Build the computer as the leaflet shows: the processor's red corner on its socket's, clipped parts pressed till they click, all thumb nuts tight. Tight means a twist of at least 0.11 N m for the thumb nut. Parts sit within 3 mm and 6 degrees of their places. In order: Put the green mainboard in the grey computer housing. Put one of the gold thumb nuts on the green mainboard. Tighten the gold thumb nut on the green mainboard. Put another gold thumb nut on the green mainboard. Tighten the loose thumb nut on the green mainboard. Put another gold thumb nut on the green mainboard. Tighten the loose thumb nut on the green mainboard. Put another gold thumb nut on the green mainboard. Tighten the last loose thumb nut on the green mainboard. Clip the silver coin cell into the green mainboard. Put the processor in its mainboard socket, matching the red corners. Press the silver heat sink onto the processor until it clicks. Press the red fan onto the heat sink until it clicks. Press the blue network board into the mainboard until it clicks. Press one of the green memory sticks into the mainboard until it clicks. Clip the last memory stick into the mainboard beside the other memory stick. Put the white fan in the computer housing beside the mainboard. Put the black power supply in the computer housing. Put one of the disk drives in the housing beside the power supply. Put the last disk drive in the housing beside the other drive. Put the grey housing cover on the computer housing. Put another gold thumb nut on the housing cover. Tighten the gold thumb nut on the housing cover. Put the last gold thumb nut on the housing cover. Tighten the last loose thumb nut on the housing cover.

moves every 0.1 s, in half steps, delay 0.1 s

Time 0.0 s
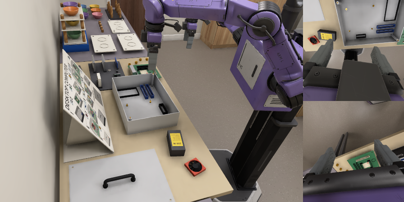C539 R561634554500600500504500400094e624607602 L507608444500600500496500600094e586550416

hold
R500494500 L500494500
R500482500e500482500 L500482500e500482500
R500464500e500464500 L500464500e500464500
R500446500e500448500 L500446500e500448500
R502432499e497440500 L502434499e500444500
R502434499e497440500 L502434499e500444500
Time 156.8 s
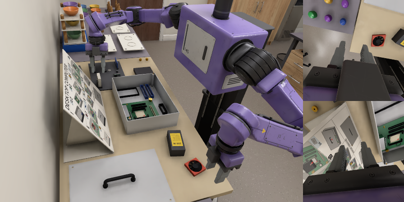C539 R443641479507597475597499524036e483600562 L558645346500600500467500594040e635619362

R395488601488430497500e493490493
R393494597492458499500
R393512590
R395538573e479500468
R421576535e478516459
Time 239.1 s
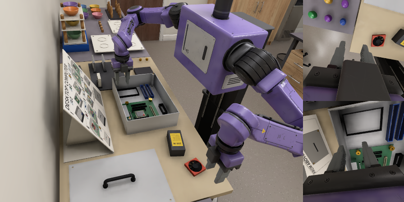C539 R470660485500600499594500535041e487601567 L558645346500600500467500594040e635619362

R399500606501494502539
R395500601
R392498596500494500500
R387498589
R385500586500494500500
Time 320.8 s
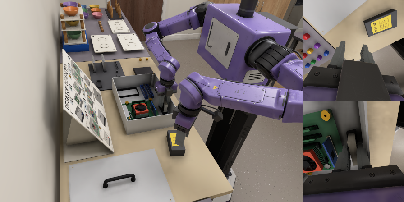C539 R527675461500600500595500532020e509617543 L536645379500600501547500588040e611574345

R500480500 L501512514500512500500
R500456500 L502524530500528500500
R498418501e479454495 L503542552499552498500
R495396506500502500500e476438500 L504552564500572500540
R479398532500510500500e482438530 L507560574500588500500
R459418562500520500500e494442566 L506562577501596502500
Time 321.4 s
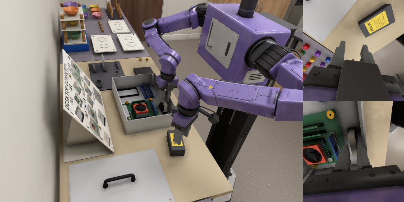C539 R527665461500600500595500532020e506611542 L537650386501600500566500575045e606572345

R440446591502528499500e510456602 L505562578501596502500
R427466607502534499500e526466617 L505560578501590502500
R420480615502538499500e538470623 L504552566500572500500
R420486617502542499500e548472621 L503540552501550502500
R421488616500546500500e555468613 L502526530501528502500
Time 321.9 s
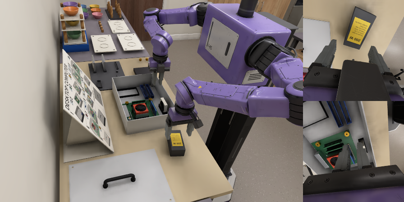C539 R514653479500600500599500511020e510600566 L538664402501600500598499518080e590573348

R421486616501548502500e560470603
R421486616501548502500e562470593
R421486616503548500500e561470581
R421486616502548499500e560472570
R421486616502550499500
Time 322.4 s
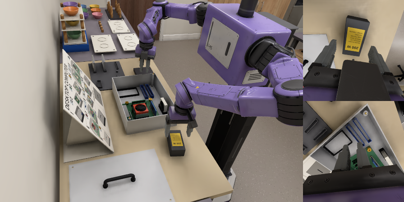C539 R497650503500600500597500478020e523594585 L538666405500600500600500509080e588574348

R421486616500548500500
R421486616501548502500
R421486616501544502500
R423486615500542500500
R423488612500538500500
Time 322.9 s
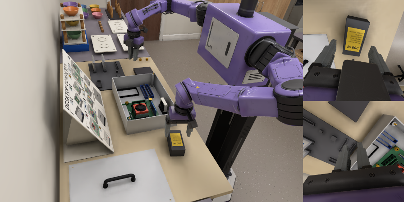C539 R481647526500600500585500447020e533589594 L538666405500600500600500509080e588574349

R427488604500532500500
R442490587501524502500
R457492566501518502500
R474494539
hold
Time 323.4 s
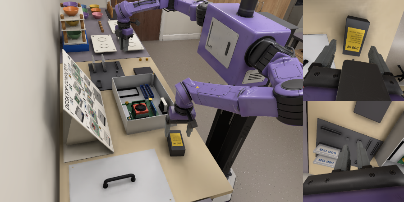C539 R469645544500600499573500432020e535587596 L538666405500600500600500509080e588574349

hold
hold
hold
L501524502
L502548503
L504566502e475528506
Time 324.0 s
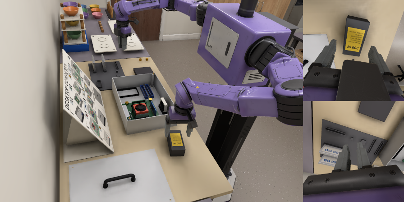C539 R468645546499600500572500430020e536587596 L538668405500600500600500509080e587574349

L502566503e475530506
L501556502e481528504
Re499506498 L501544502e484522505
L502526499498500501500e491516504
L502514499e497506500
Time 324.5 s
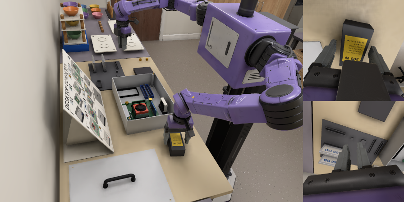C539 R468645546499600500572500430020e536588596 L538680405500600500600500510080e582580350

hold
hold
hold
hold
L500500500500500500460
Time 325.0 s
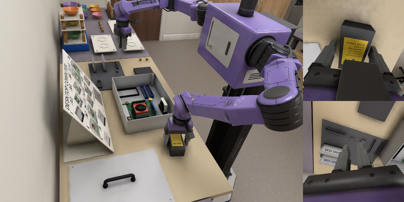C539 R468645546499600500572500430020e536587596 L538681405500600500600500509080e582580350

L500500500500500500460
L500500500500500500460
L500502500500500500460
L500500500500500500490
L500500500500500500490
L500500500500500500490
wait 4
L500478500
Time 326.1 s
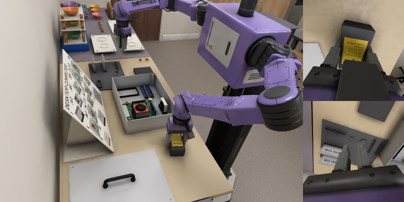C539 R468645546499600500572500430020e536587596 L538680405500600500600500509058e582580350

L500456500
L498426501
L498406501e534464493
L501398502
L501396502
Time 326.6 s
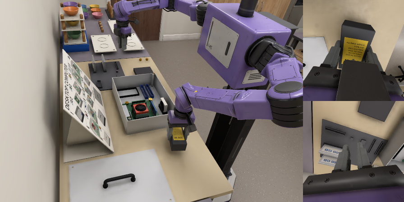C539 R468645546500600500572500430020e536588596 L538667405500600500600501509058e588574349

L500396500
L498398501
L498410501
L501426502e522480499
L500452500
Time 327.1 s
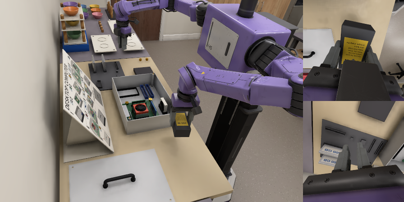C539 R468645546499600500572500430020e536588596 L538648405500600500600500509058e594567348

L500474500
hold
hold
hold
B504500504
B517500514
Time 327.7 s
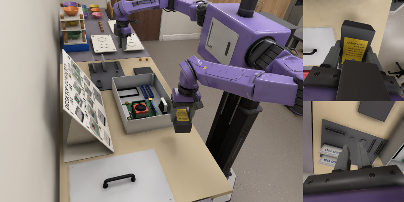C539 R468645546499600500572500430020e536588596 L538645405500600500600500509058e595567348

B533501526
R493504493 B545501530
B548501530
B542500526
B527499517
